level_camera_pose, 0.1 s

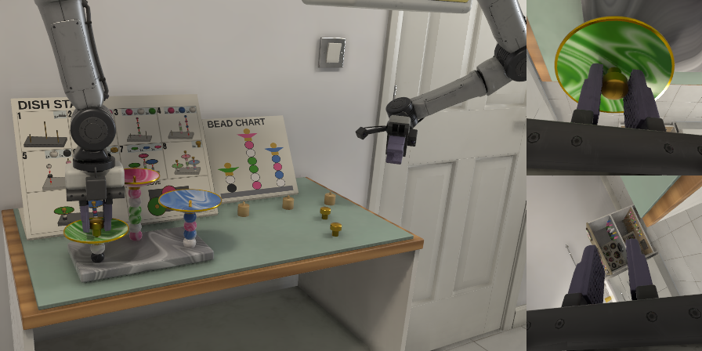R 352 334 1342, -26 44 -86, 13 90 42, 26. L -275 376 901, 0 100 0, 94 0 33, 25. Base. Camera 1304, 2 29 96, 100 -5 0
R588583585474544414513590542026 L431594475500600500594500533025 B500500500

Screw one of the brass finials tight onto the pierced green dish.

L431594475500600500599500487001
